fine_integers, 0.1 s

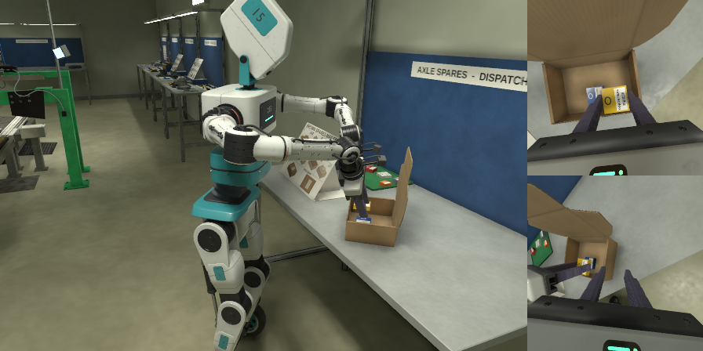R 524 -193 186, 23 49 -84, 3 -87 -50, 44. L 512 -18 126, 26 -4 -97, 2 -100 4, 56. Base. Camera 558 -1372 700, -28 90 -34, 95 30 0
52394,-19282,18561,-26008,468,-3100,4397,51239,-1762,12557,30758,437,3998,5637,0,0,0

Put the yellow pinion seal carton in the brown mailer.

52400,-19236,18588,-26003,463,-3097,4397,51658,-2684,8419,30676,471,4021,5164,-5,2,-1
